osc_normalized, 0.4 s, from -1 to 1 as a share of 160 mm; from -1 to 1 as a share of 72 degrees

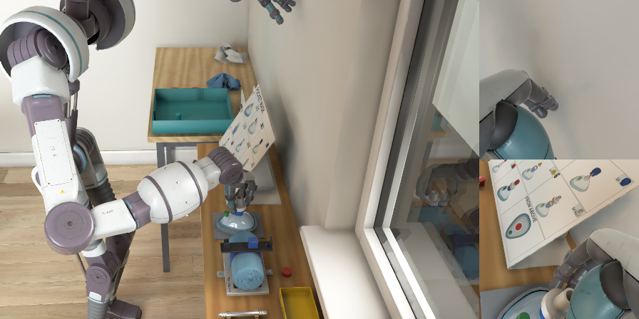R 556 -103 91, 0 2 -100, 41 91 2, 37, tips 21 28 153, 33 85 154, 9 85 154. L 623 168 637, 82 -7 -57, -11 -99 -4, 119, tips 21 13 152, 30 -130 154, 6 -130 154. Camera 773 -1442 1131, -14 83 -54, 98 19 4

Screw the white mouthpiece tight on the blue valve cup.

[0.002, 0.001, -0.003, -0.002, -0.001, -0.541, 0.62, 0.000, 0.000, 0.000, 0.000, 0.000, 0.000, 0.000, 0.000, 0.000, 0.000, -0.001, 0.000, 0.000, 0.000, 0.000, -1.00, 0.000, 0.000, 0.000, 0.000, 0.000, 0.000, 0.000, 0.000, 0.000]
